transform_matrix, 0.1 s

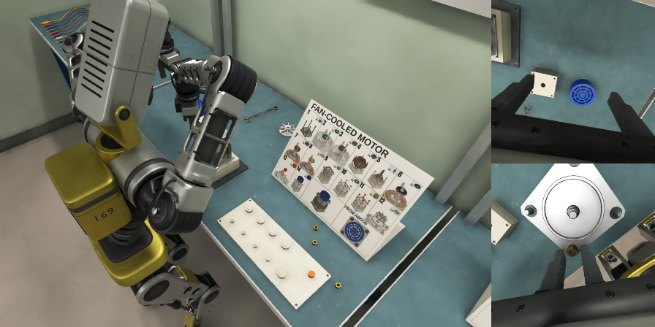R 297 110 184, 0 0 -100, -51 -86 0, 24. L 352 334 226, 0 -1 -100, 0 100 -1, 110. Base. Camera -79 -614 863, 43 53 -73, 77 -64 0
right matrix: 0.858 -0.514 0.000 0.297 -0.514 -0.858 0.002 0.110 -0.001 -0.002 -1.000 0.184; gripper: 0.024
left matrix: -1.000 0.001 0.002 0.352 0.001 1.000 -0.006 0.334 -0.002 -0.006 -1.000 0.226; gripper: 0.110
base: 0.000 0.000 0.000

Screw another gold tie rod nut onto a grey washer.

right matrix: 0.914 -0.406 0.000 0.301 -0.406 -0.914 0.002 0.093 -0.001 -0.002 -1.000 0.208
left matrix: -1.000 0.001 0.002 0.352 0.001 1.000 -0.005 0.334 -0.002 -0.005 -1.000 0.226
